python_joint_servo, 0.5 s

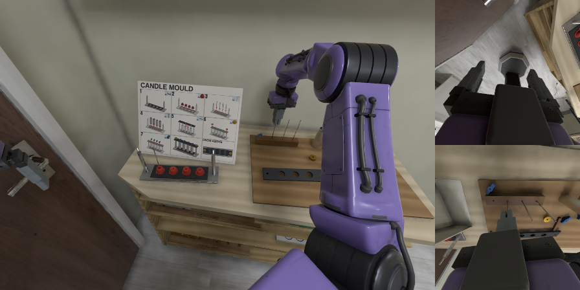R joints 143 28 -29 69 20 -78 12, 489 -591 986, 0 0 -100, -48 -88 0, 2. L joints 158 14 23 90 5 -90 49, 511 186 1106, 0 0 -100, 0 -100 0, 94. Torso joints 705. Base. Head -34 43. Camera 119 -46 1426, 60 -41 -69, -56 -83 0
right.servo_j([2.497, 0.480, -0.507, 1.209, 0.350, -1.361, 0.213])
right.gripper.move(0.002)
left.servo_j([2.754, 0.242, 0.401, 1.562, 0.089, -1.566, 0.862])
left.gripper.move(0.094)
torso.move(0.705)
base.move(0.000, 0.000, 0.000)
head.move(-0.595, 0.757)

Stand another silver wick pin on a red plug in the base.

right.servo_j([2.637, 0.403, -0.511, 1.272, 0.357, -1.469, 0.219])
right.gripper.move(0.000)
left.servo_j([2.755, 0.244, 0.400, 1.564, 0.089, -1.565, 0.861])
